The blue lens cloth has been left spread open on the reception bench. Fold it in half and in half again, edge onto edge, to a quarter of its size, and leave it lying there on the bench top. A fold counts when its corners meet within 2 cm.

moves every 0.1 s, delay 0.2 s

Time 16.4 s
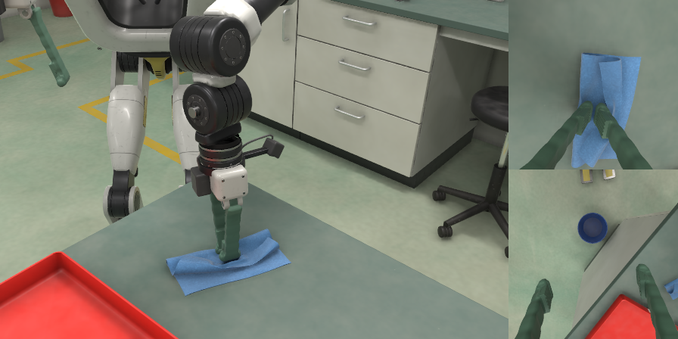C532 R406591457500600500600500503124e342504487 L491648418504599491537490408004e523546484

L500501500
L500502500500500500514
hold
L500501500
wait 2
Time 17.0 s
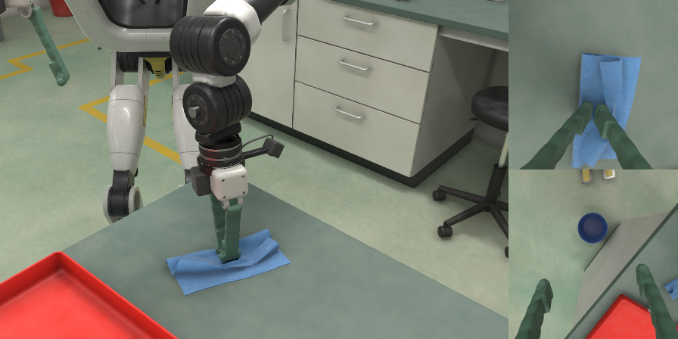C532 R406591458500600500600500503124e342504487 L491648418504599490537490408006e523546484

hold
L500503501500500500514
hold
L501503501
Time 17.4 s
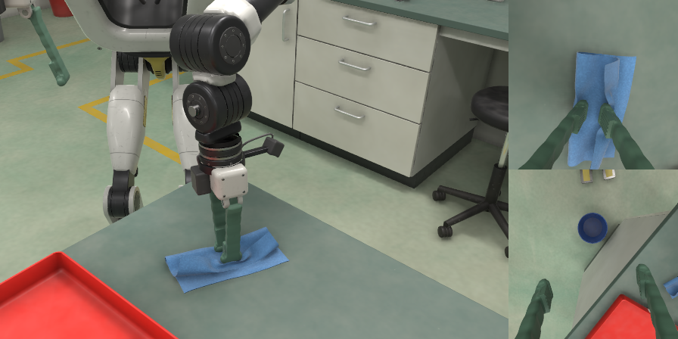C532 R406591458500600500600500503124e342504487 L491648418504599490537490408020e523546484

hold
L501504501500500500514
hold
L500504501
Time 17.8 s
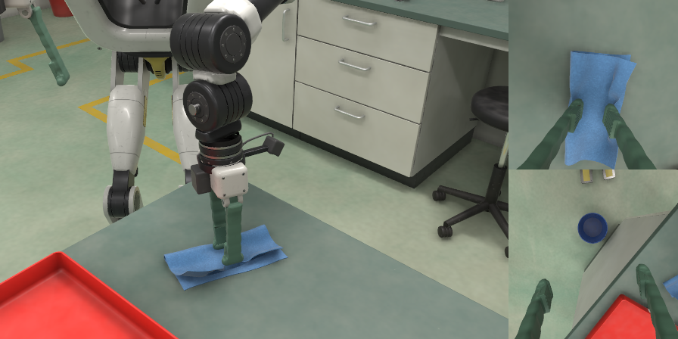C532 R406591458500600500600500503124e342504487 L491647418504599490537490408033e523545484

hold
L500505501500500500514
L500504501
hold
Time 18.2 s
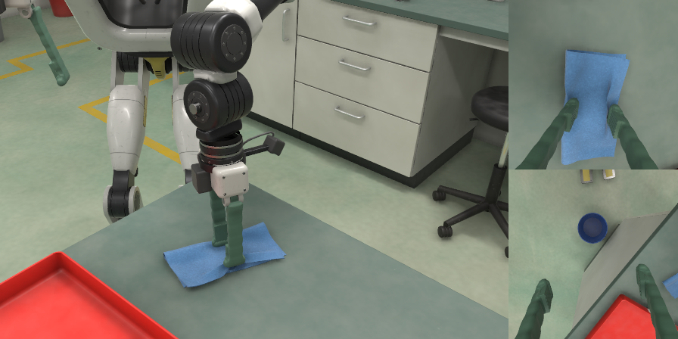C532 R406591458500600500600500503124e342504487 L491647418503599490537490408047e523545484

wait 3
L500504500
L500500500
L500494500
L500486500
L500480500e503484500
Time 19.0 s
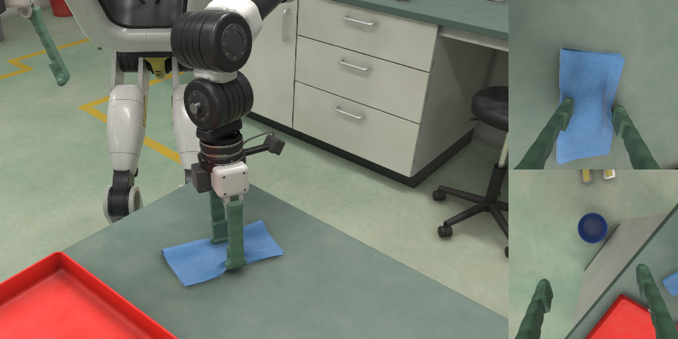C532 R406591458500600500600500503124e342504487 L491647418503600491537490408058e523545484

L501486500
hold
hold
hold
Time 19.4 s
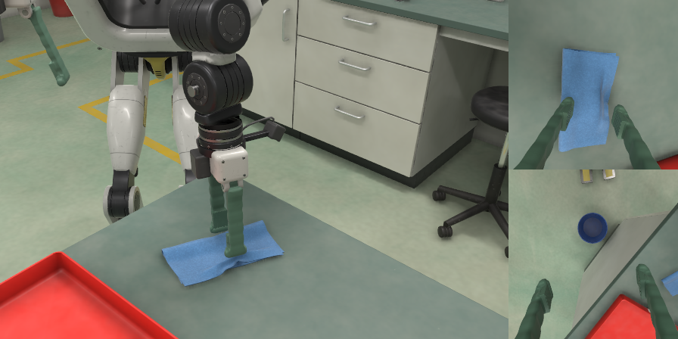C532 R406591458500600500600500503124e342504487 L491641418503599490537489408058e525540484

L499499499502508500491
L498498498504515500483
L498498496505518500500
L497499496505518501476
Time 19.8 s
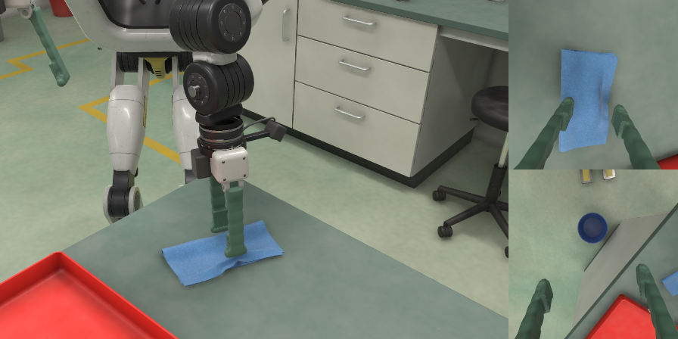C532 R407591457500600500600500503124e342504487 L491641418503600491533491406058e524540484

L498499496504518501500
L499499497504519500500
L499499498503525500500
L499500499501531500500
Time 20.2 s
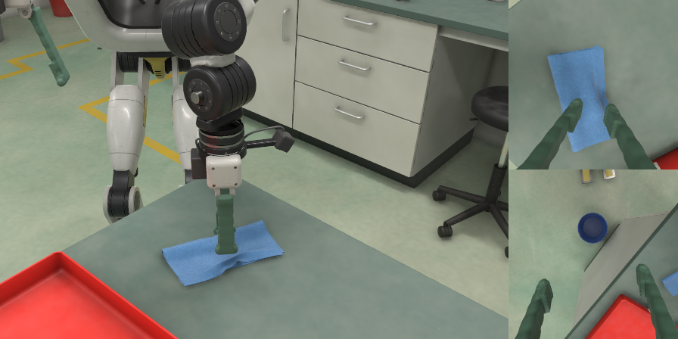C532 R406591457500600500600500503124e342504487 L491640416500600498507498400033e515540483

L500500500500533500500
L501500500499533500500
L500500500499533500500
L500500500500534500500
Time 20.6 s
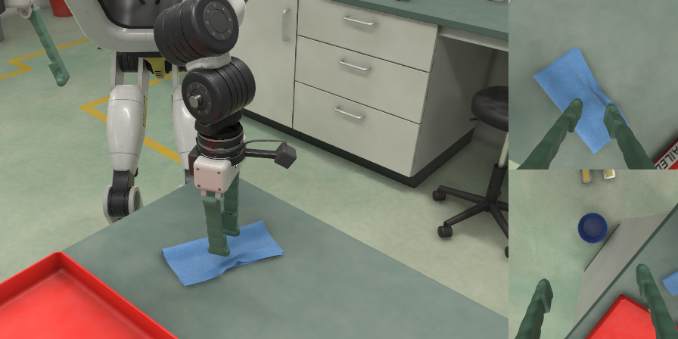C532 R406591457500600500600500503124e342504487 L490640416500600501465501406033e510539482

L499500500500534500500
L500501500500532500500e500500499
L501505500500524500500
L500509500500515500500
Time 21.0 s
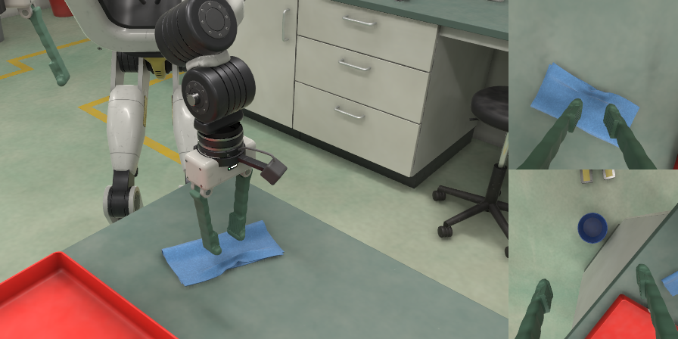C532 R406591457500600500600500503124e342504487 L490640416500600500424500435033e511536482

L500507500500508500500
hold
hold
hold
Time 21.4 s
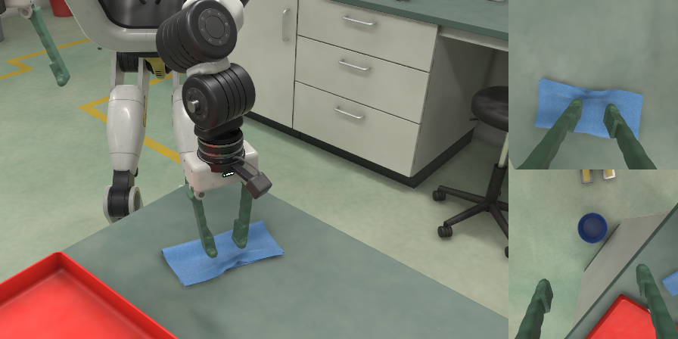C532 R407591457500600500600500503124e342504487 L490642416500600500410500457033e511537482

L500502500
L500504501500499500500
L500506501
L500505501
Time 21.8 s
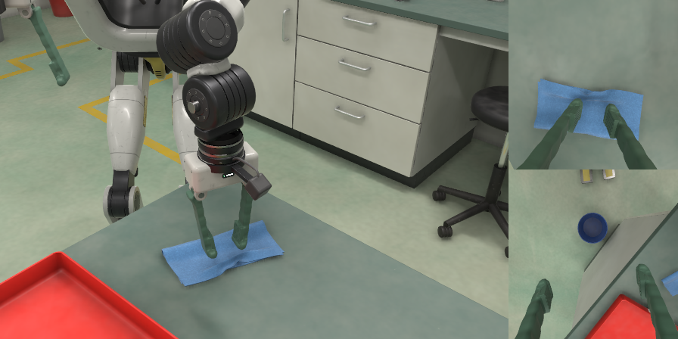C532 R407591457500600500600500503124e342504487 L490643416500600500410500457033e511538482

L500505501
L500506501
L500506500
L500506500
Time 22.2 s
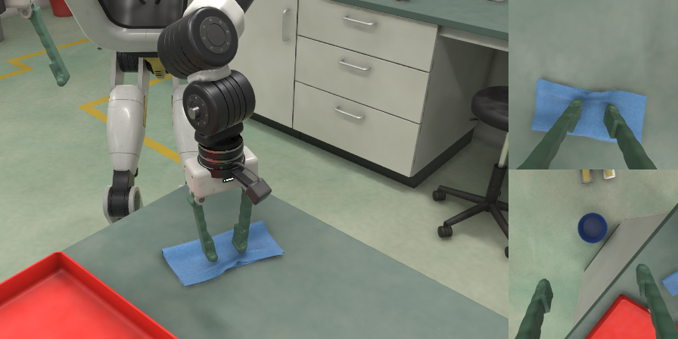C532 R406591457500600500600500503124e342504487 L490645417500600500410500457033e511539482

L500506500
L500506500
L499506500
L499506500
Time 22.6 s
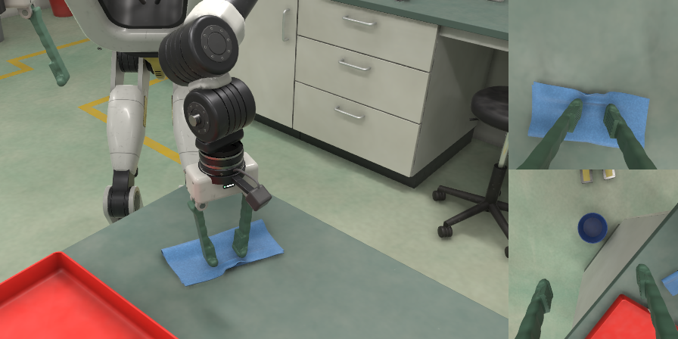C532 R406591457500600500600500503124e342504487 L490648417500600500410500457033e511541482

L500500500
hold
hold
hold
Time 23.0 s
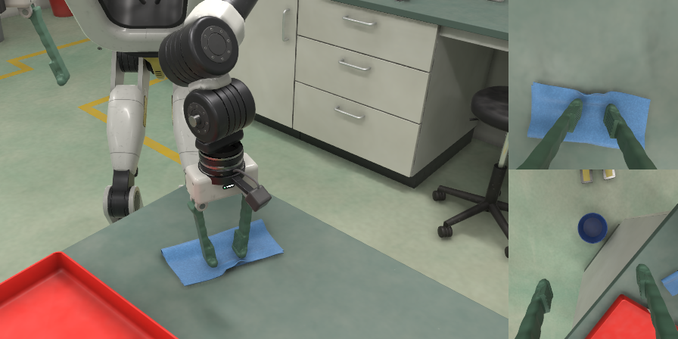C532 R406591458500600500600500503124e342504487 L490648417500600500410500457033e510541482

hold
hold
L500502500
L500503500500499500491
L500503501
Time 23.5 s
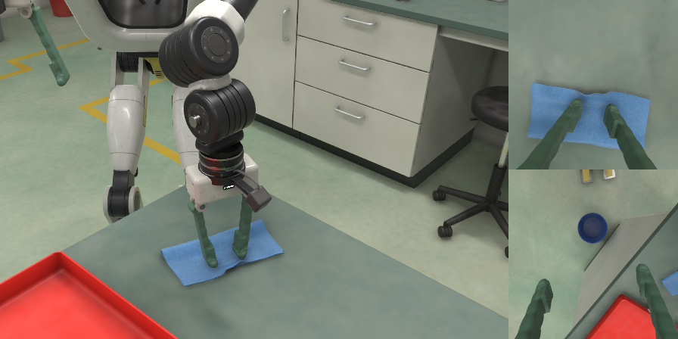C532 R406591457500600500600500503124e342504487 L490648416500600500410500457033e510541482

L499504501500500500490
L499503501500500500490
L499503502501500500490
L500503502501500500491
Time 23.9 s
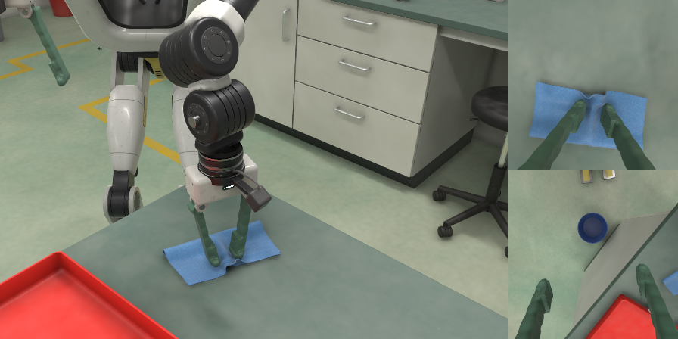C532 R406591458500600500600500503124e342504487 L490648417500600500410500456021e511541482

L500502502500500500493
L500502502
hold
L499502501
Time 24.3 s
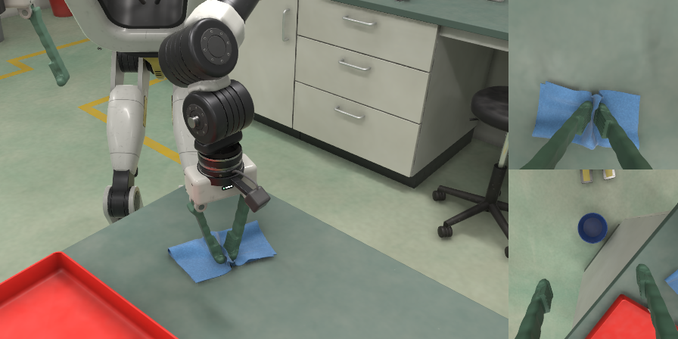C532 R406591457500600500600500503124e342504487 L490649417500600500410500456004e511541482

L499500502500500501500
L500493501499500503500
L501483499498500506500
L501470499495500510500
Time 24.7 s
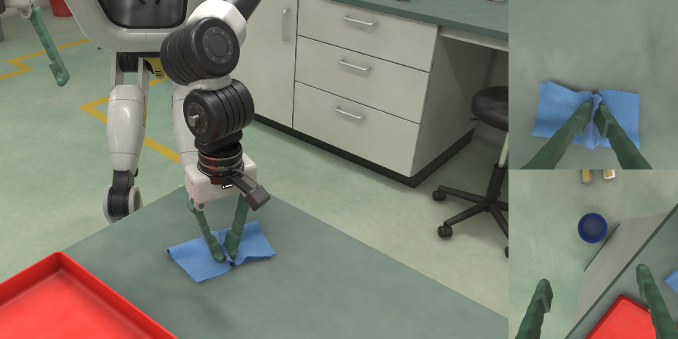C532 R406591457500600500600500503124e342504487 L490648418499600500410499456004e513541482

L500465500493500514500
L500475500495500510500
L500491500
hold
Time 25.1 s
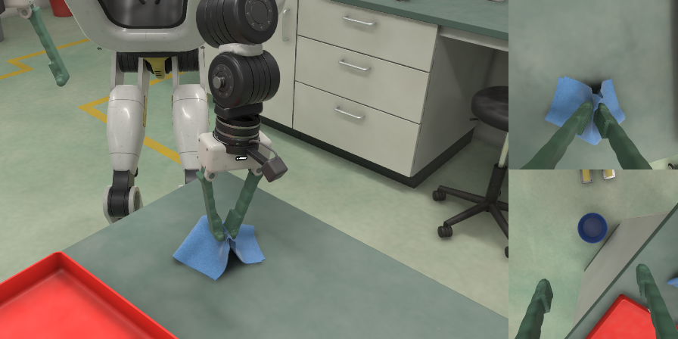C532 R406591457500600500600500503124e342504487 L490636418485598492412483457004e530533486

L499500499501500501500
hold
L501500501
hold
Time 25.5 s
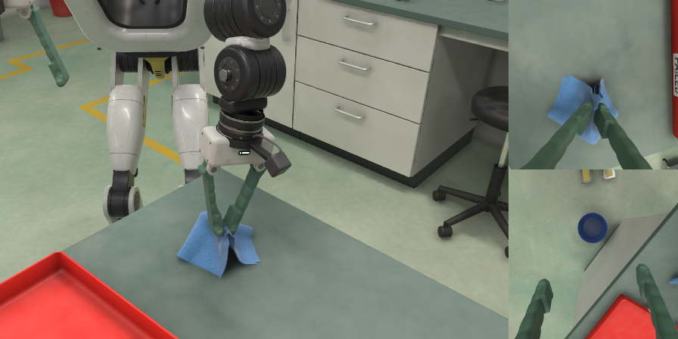C532 R406591457500600500600500503124e342504487 L489635417483598492412481457004e533532487

hold
L499492499497500505500
L500484500495501509500
L501480500494501511500
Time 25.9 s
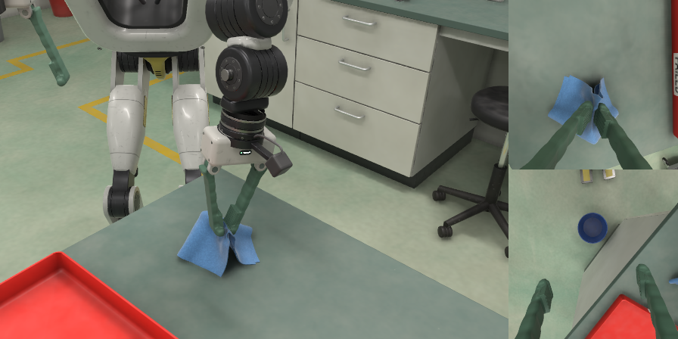C532 R406591457500600500600500503124e342504487 L489635418482598492412480457004e533532487

L500484500495501510500
L502495500495500510500
L505506502495500511500
L510513504495500512500
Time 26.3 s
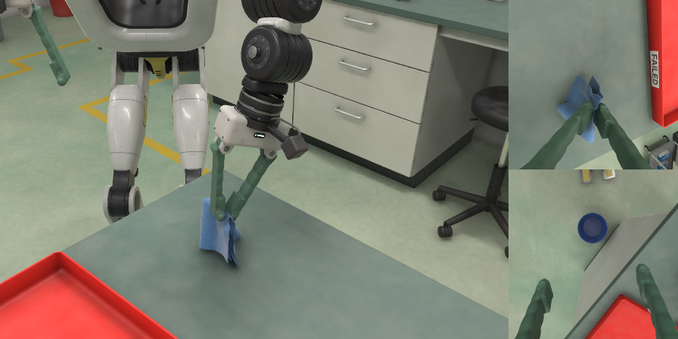C532 R407591458500600500600500503124e342504487 L489628417468593484415464460004e547532492

L514515506495500512500
L516517508496500510500
L516518508496500508500
L517518508497500506500
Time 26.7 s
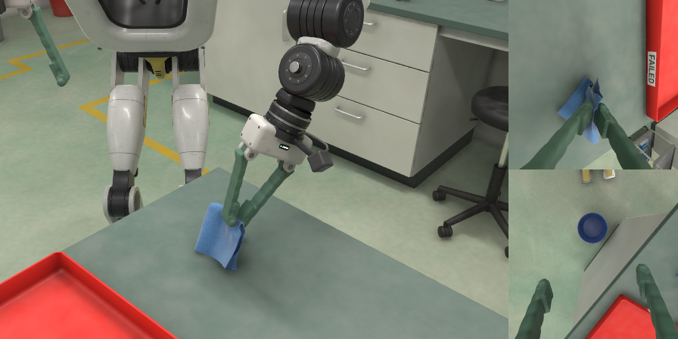C532 R407591457500600500600500503124e342504487 L494634420454586478423449463004e561539499

L518517509498500505500
L516514508498500505500
L512511506498500504527
L507504503
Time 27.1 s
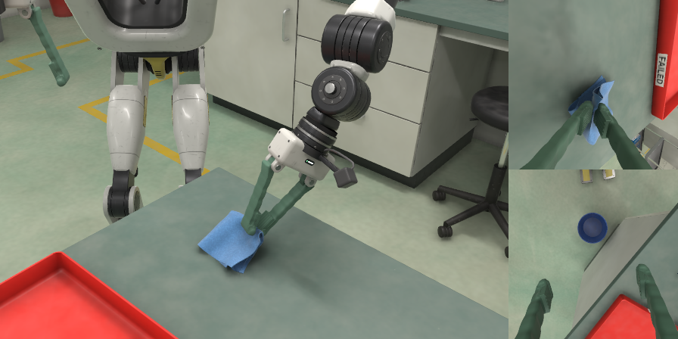C532 R406591457500600500600500503124e342504487 L501641423447581475427441466004e570546506

L502498501
L501494500
L503492501
L509486504
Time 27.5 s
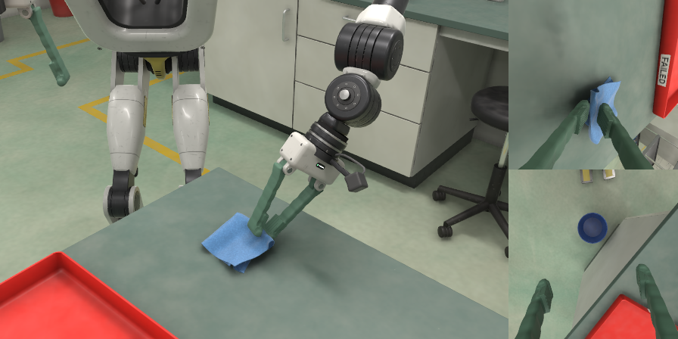C532 R406591457500600500600500503124e342504487 L504642424444579473429438466020e573549510

L514478507500500500520
L516468508
L515460508500500500532
L512459506
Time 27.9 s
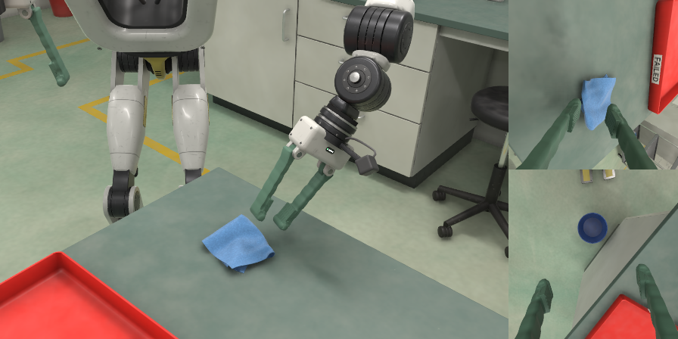C532 R406591457500600500600500503124e342504487 L508635426445579473429438467044e576546513

L508463504
L503478501501501500500
L501493500
L500501500e498495499
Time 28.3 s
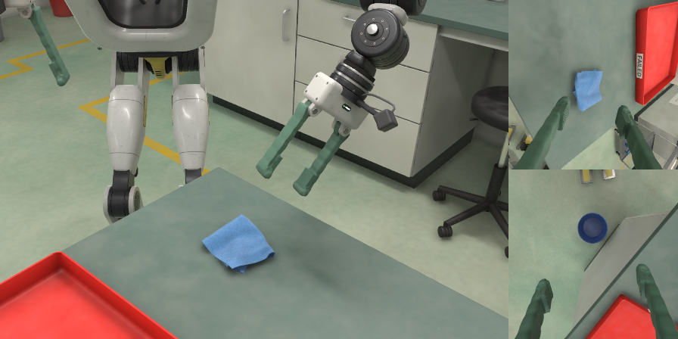C532 R406591458500600500600500503124e342504487 L513618429445578472429438467070e582538519

Le499495499
hold
hold
hold
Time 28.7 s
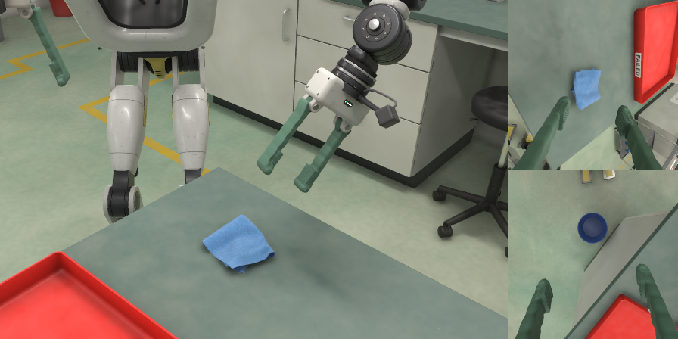C532 R406591457500600500600500503124e342504487 L513618429445579474429439467070e581536518

hold
L497503506498498503493
L494506513496495506482
L492512518495493509500
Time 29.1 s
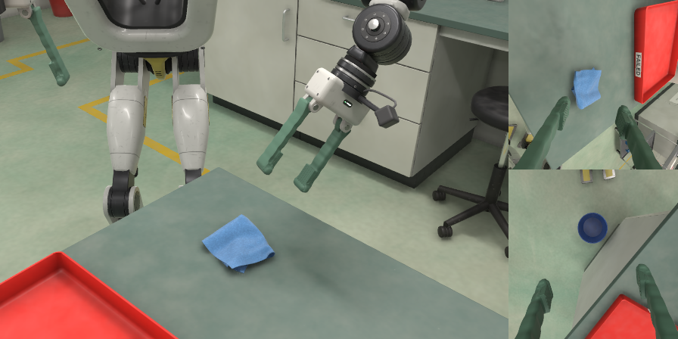C532 R406591457500600500600500503124e342504487 L513618429444578473429438467070e581536518

L490515516493492511470
L488519512492491512500
L487522507492491513486
L487526501493492512500
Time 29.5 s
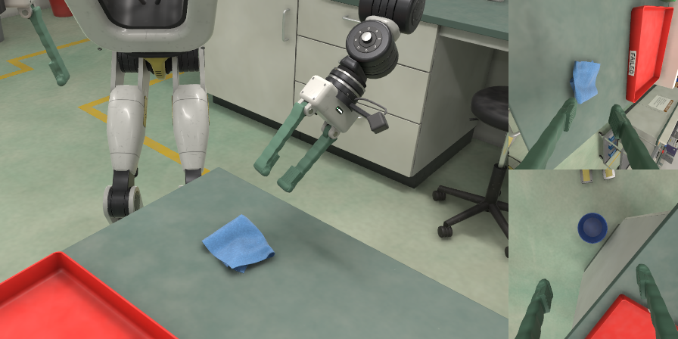C532 R406591458500600500600500503124e342504487 L508623435438568461441427465043e589544529

L488529497494493510500
L490526494495494508500
L493520493496496505500
L496511495
